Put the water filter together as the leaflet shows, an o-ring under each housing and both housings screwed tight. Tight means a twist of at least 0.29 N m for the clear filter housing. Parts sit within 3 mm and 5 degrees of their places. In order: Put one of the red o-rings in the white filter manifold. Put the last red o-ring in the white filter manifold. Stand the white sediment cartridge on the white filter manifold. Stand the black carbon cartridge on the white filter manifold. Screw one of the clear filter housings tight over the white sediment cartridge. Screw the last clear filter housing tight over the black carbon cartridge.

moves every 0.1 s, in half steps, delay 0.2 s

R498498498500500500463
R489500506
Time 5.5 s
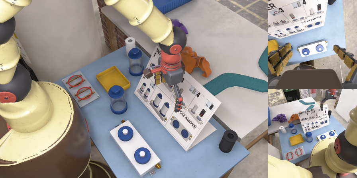C552 R518696400500600500535500406132e446552388

R473508518500498500500
R452516534
R434524548500496500500
R424528557
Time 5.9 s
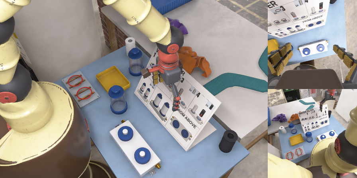C552 R512699404500600500536500407121e444551390

R417530562502496500500
R413534565502494500500
R413534565
R413534565500496502500
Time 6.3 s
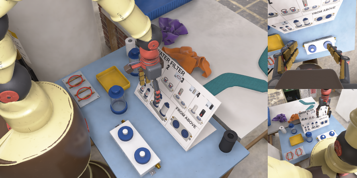C552 R496706417501600500539499408095e439551396

R415532564502494502500
R413534563502494502500
R413534563502496502500
R413534563502496502500
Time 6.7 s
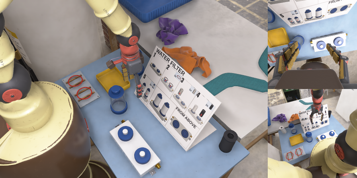C552 R481713429501600499542499409095e435552404

R415534564502494502500
R413534563502494502500
R413534563502496502500
R413534563502496502500
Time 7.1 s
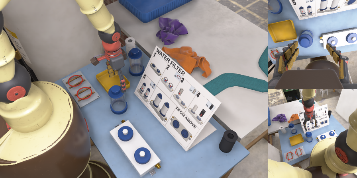C552 R461721444501600499545499411095e431555415

R413534565502494502500
R414534567504494501500
R413534565502496502500
R415536563502496502500
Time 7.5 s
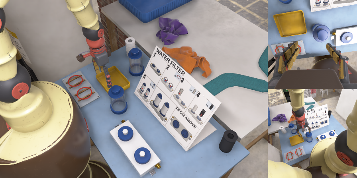C552 R444729457501600499548499412095e426560427

R417540562502494502500
R418548560
R420554559502496502500
R422558557503496504500
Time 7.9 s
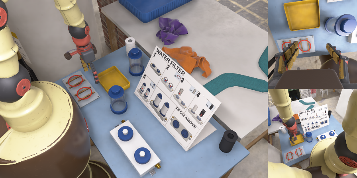C552 R427738469501600499550498414095e417567441

R424562557503494504500
R426562556502494502500
R426562556502494502500
R429558553
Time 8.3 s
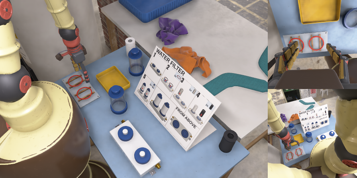C552 R414749479501600499553499415095e408578455

R436552548504496501500
R450540537
R463528526502498502500
R479516517
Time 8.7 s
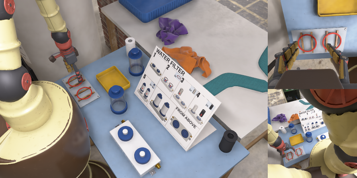C552 R401760489501600499556499417095e399589465

hold
hold
R500496498
hold
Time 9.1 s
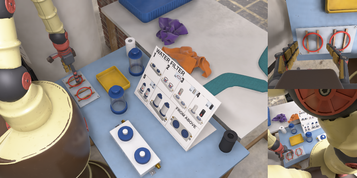C552 R398763491500600500556500417095e397592466

hold
hold
R497496496
R497494496
hold
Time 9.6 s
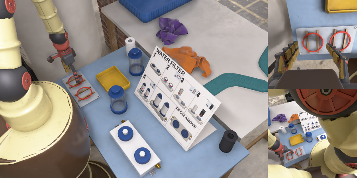C552 R398763491500600500556500417095e397592466

hold
hold
R499510496
R499524496
R501534494
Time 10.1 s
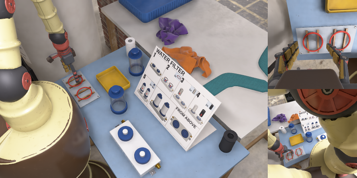C552 R398763491500600500556500417095e397592467

R501534496
R499530496
R499524496
R499512496
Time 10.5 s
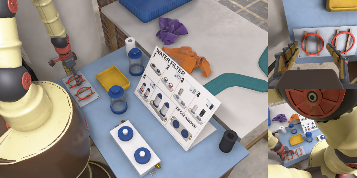C552 R398771491500600500556500417095e398599470

hold
hold
R500496498502500500486
hold
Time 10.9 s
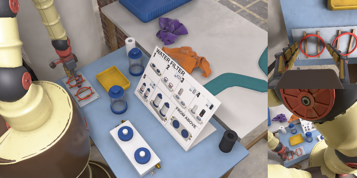C552 R398773491500600500556500417095e398600471

hold
hold
hold
hold
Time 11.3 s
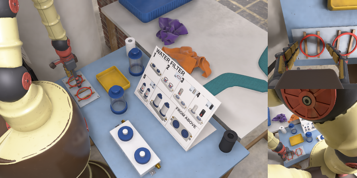C552 R398773491500600500556500417085e398600470

R498494498
R498482498
R498466498500500500496
R500452498
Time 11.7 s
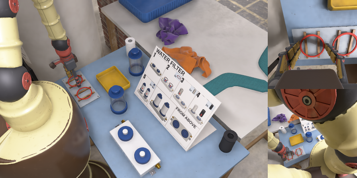C552 R398771491500600501556501417084e398600470

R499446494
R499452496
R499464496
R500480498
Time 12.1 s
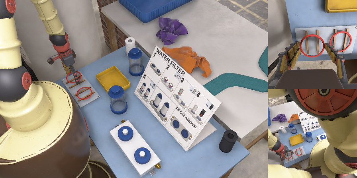C552 R398761491500600501556501417084e397591466

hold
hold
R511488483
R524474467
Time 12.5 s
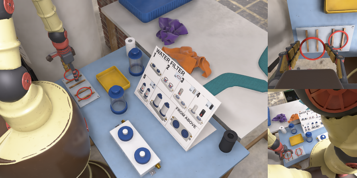C552 R398760491500600500556500417083e397589465

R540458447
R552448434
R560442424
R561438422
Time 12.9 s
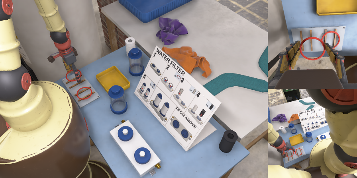C552 R406753482500600501556501417083e403582458

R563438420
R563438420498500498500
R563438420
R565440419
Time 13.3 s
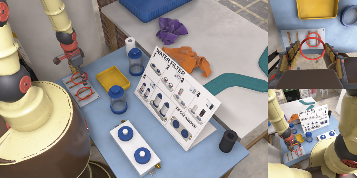C552 R419741466500600501556501417083e413570444

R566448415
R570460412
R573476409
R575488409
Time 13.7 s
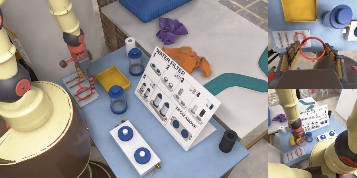C552 R434731448500600501556501417083e421560428

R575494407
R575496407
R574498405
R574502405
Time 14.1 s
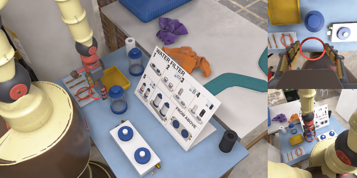C552 R450730429500600501556501417083e432559416

R573518409
R568540416
R557568429
R547584441e598580480
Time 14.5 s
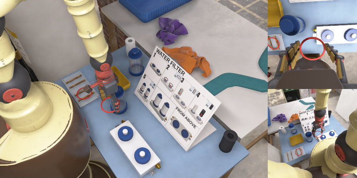C552 R464736412500600500556500417083e446562405

R537588452e594584483
R533578461
R526558470
R514538479
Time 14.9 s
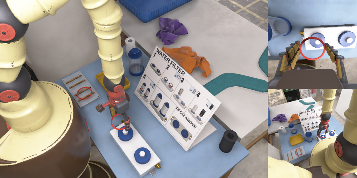C552 R471751404499600500556501417083e465578401

R506518489
Re531512504
R500500500500500500500
hold
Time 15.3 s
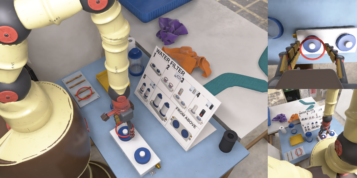C552 R473757401500600500556500417083e469583400

hold
hold
R498510498
R498522498
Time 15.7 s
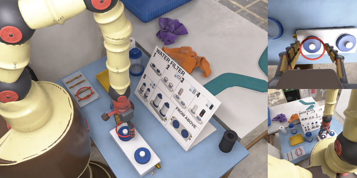C552 R473757401500600500556500417083e469583400

R498528498
R498524498
R496522499
R498522498
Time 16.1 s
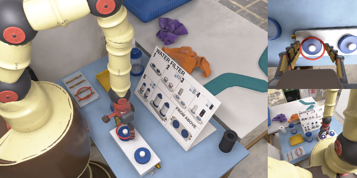C552 R473762401500600500556500417083e472589401

R498520498
R500518498
R500510498
hold
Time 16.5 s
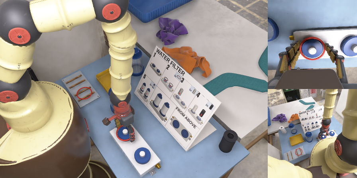C552 R473767401500600500556500417083e475593401

hold
R498498498500500500513
hold
hold
hold
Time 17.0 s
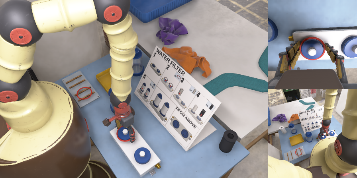C552 R473767401500600500556500417083e475594401

R498498498
hold
hold
hold
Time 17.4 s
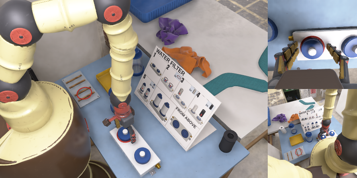C552 R473768401500600500556500417096e475594401

R498486498
R498464498
R496436503500500500503
R492412510500500500503
R482400520500500500503
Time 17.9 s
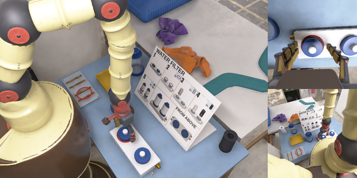C552 R472759402500600500556500417096e472588401

R472396530500500500503
R461400541500500500503
R452408553500500502496e405420524
R442426565e404438532
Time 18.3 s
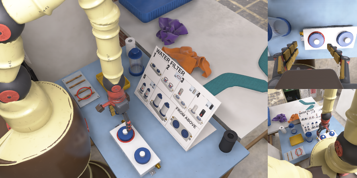C552 R467741407501600500556500417099e456568403

R432450577e413462544
R424474585500498502506
R420490588
R421496590500500502500
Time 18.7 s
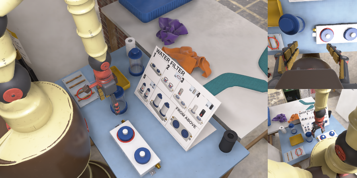C552 R452730424501600500556499417095e439559412

R421496590e438504564
R420502588e437510560
R420514586
R423534581
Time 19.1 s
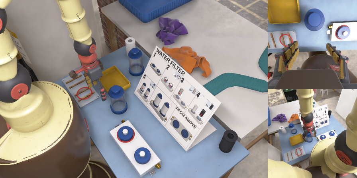C552 R437731442501600499556499417095e427559425

R433558573
R442578565
R449590558
R452588553
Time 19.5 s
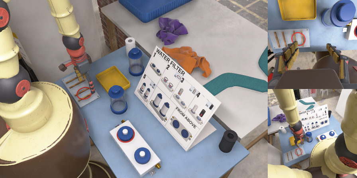C552 R425742455500600499556500417095e420569444

R454580546
R461564541
R472548530
R484528520
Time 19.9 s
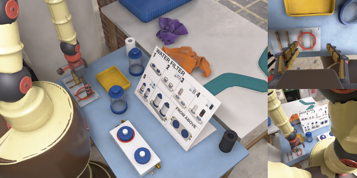C552 R416759465500600499556499417095e414585458

R494510509
R498500502
hold
hold
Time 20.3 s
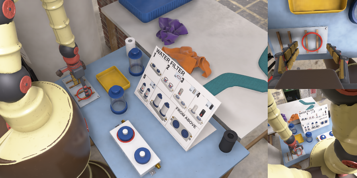C552 R414763468500600500556500417095e412590456

R498510500
R500524498
R499534496
R500534498
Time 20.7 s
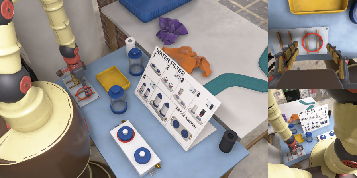C552 R414766468500600500556500417095e411592456

R499530496
R499522496
R500512498
R498502498e511504551
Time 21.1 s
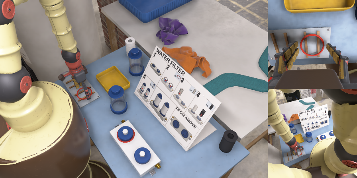C552 R414773468500600500556500417095e412599456

Re511500553
R497496496502500498486
hold
R497498496500500500500
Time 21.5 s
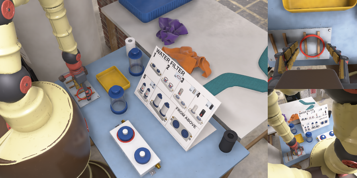C552 R414773468501600500556500417095e412600457

Re511502532
Re509500535
Re510500539
R500494498
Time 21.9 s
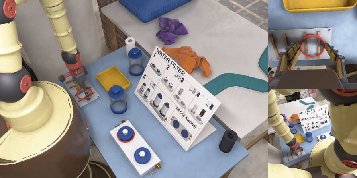C552 R414773468500600500556500417084e412600458

R500482498500500500496
R500466498
R499452496
R499448496
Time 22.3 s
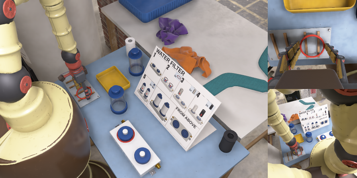C552 R414769468500600500556500417084e412597457

R497454496
R497466496
R497482496
hold
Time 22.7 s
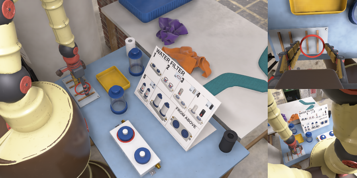C552 R414761468500600500556500417084e411588457

hold
hold
R499496496
R504488491
R512472479
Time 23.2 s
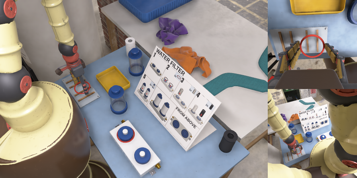C552 R414760468500600500556500417084e412587458

R522454469
R530440459
R535434450
R539426443
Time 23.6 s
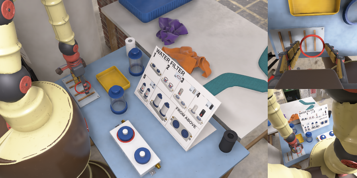C552 R418752463500600501556500417084e415579451

R544418438
R551420430
R555430421
R561454410
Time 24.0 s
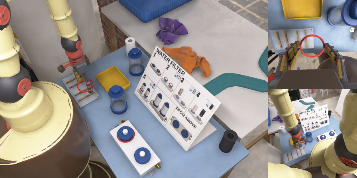C552 R426738454500600501556501417084e421564437

R568474404498500500500
R572490401
R574494405
R574496405
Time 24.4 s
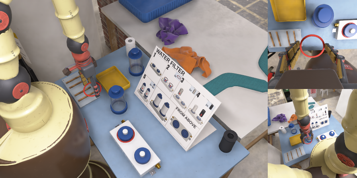C552 R439730436501600501556500417084e434557425

R577496407
R577504407
R575514409
R574528411
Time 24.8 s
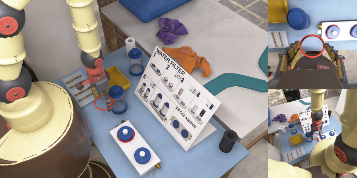C552 R456732415500600501556501417084e451559411

R574536413
R574542413
R572544412
R572544412
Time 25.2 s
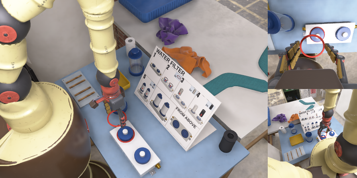C552 R468739400500600501556501417084e463567395

R570544414
R567542419
R559538429
R546526446
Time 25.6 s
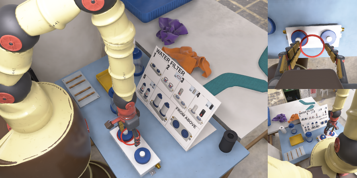C552 R482749383500600501556501417084e475577379

R531516463
R517506482
Re488510502
Re487508507
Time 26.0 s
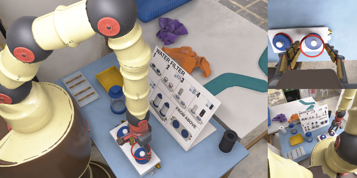C552 R491754372500600501556501417084e480581372

Re489506506
Re491508504
Re491508504
Re489506504
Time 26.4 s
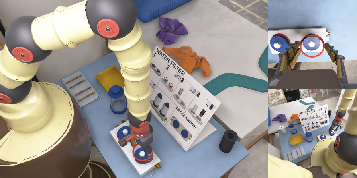C552 R491754372500600500556500417084e480581372

R496500501e489508506
Re489508506
Re489508506
Re489508506
Re489508506
Re489508506
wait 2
R495516503
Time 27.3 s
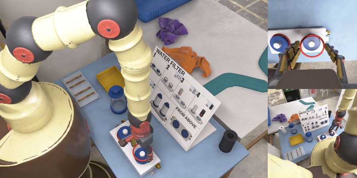C552 R491755372500600500556500417084e480582372

R495530503
R493536504
R496530503
R496528501
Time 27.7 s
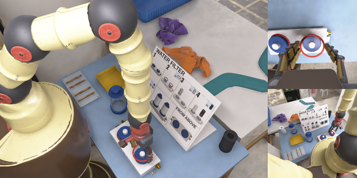C552 R491760373500600500556500417084e480587373

R496526501
R498524500
R498520500
R496512501
